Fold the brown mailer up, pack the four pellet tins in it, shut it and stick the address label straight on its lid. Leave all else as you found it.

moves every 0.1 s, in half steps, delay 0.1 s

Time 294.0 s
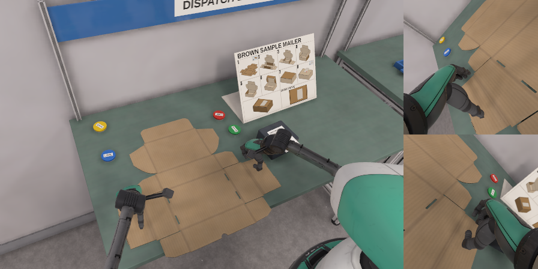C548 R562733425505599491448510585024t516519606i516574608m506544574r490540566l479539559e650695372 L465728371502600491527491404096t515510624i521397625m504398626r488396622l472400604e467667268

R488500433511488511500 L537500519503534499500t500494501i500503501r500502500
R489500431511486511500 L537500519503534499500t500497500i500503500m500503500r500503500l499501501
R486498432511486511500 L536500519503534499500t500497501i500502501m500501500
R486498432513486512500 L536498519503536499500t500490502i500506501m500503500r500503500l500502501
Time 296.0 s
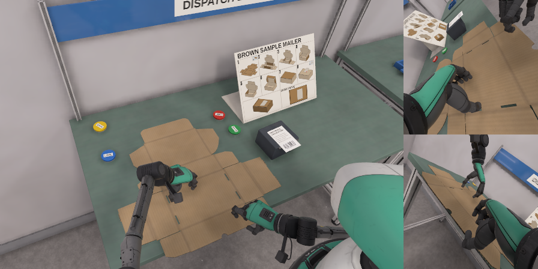C548 R548735364463590523424456548024t516519606i516575608m506544574r490540566l479539559e670700342 L499730388499600499423499437058t516486625i521415626m504412625r488410622l474412609e477674293

R494526493505492509500 L507512503500508500500
R494526493503492508500 L507508503500508500500i500498500
R496516494
L502502501
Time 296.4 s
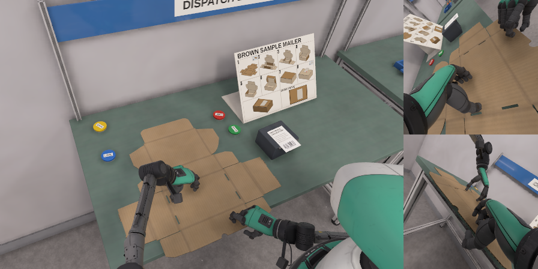C548 R546740363457587524424451542024t516519606i516575608m506544574r490540566l479539559e671701340 L501732389499600500419499441070t515495624i521411626m504411626r488410622l474412609e478674295

hold
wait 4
R503498499
hold
hold
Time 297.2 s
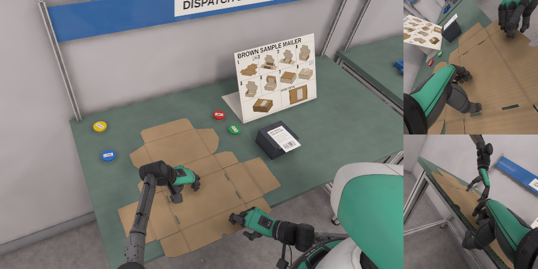C548 R546740362457587524424451542024t516519606i516575608m506544574r490540566l479539559e671701339 L501732389500600500419499441070t515496624i521411625m504411626r488410622l474412609e478674295

hold
L500504500
L500510500
L500514500
L500516500
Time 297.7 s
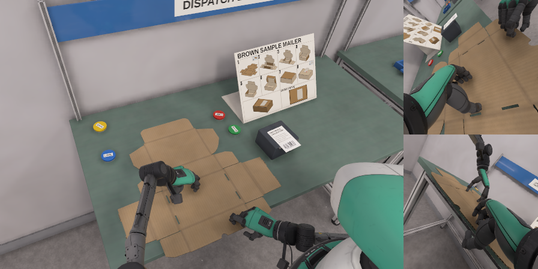C548 R546740362457587524424451542024t516519606i516575608m506544574r490540566l479539559e671701339 L501734389500600499419499441070t515496624i521411625m504411626r488410622l474412609e478675295

L500516500
L498518499
hold
Lm499498501
